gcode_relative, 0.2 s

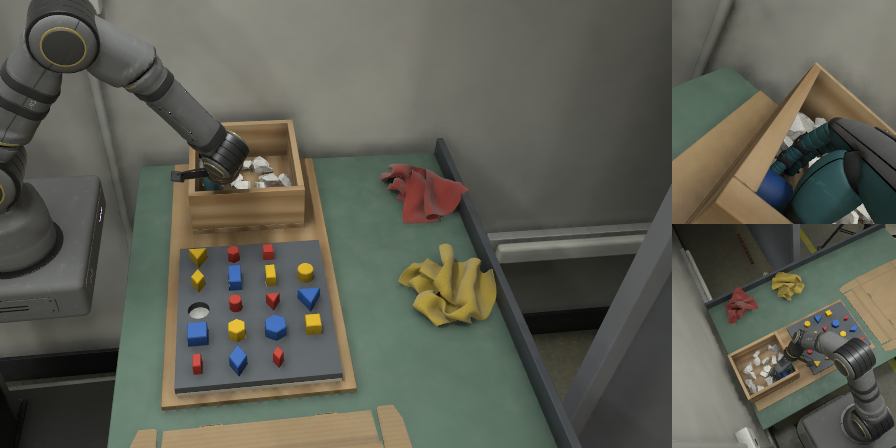R 379 158 57, -14 4 -99, 4 100 3, 35, tips 12 14 105, 18 55 106, 4 68 105. Base. Camera 421 -851 897, 15 72 -67, 99 -16 5

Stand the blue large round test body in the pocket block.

G91 G1 X0.6 Y-1.0 Z0.4 A0.0 B0.0 C0.0 S21.1
M100 (thumb) -0.1 -3.3 0.0
M100 (index) 0.5 2.0 0.2
M100 (middle) -0.4 1.1 0.2
